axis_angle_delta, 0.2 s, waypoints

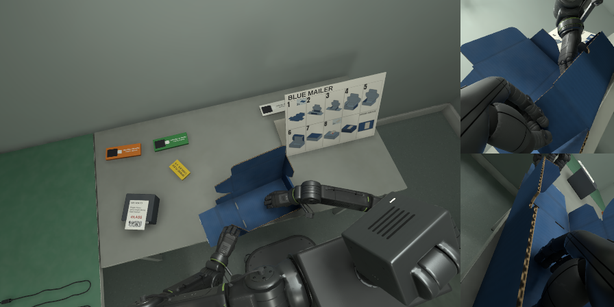R 323 23 815, 10 -1 -99, 23 97 1, 65, tips 12 0 104, 18 77 105, 4 78 105, -10 78 102, -23 78 91. L 268 222 850, 45 -43 -78, -56 54 -63, 3, tips 13 -31 104, 18 -48 106, 4 -46 104, -11 -48 102, -24 -51 92. Base. Camera 128 258 1947, 39 -10 -92, -32 -95 -3

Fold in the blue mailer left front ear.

right position: 0.0 -0.1 -0.6; rotation: -0.88 0.46 0.11 0.1; gripper: 5.0; thumb: 0.0 0.4 0.1; index: 0.0 -0.3 0.0; middle: 0.0 -0.2 0.0; ring: 0.0 0.0 0.0; little: 0.0 0.1 -0.1
left position: 2.9 -2.4 0.1; rotation: 0.09 0.04 -1.00 28.1; gripper: 0.5; thumb: 0.0 0.1 0.0; index: 0.0 0.0 0.0; middle: -0.1 -0.3 0.2; ring: 0.0 0.0 0.0
base: 0.0 0.0 0.0
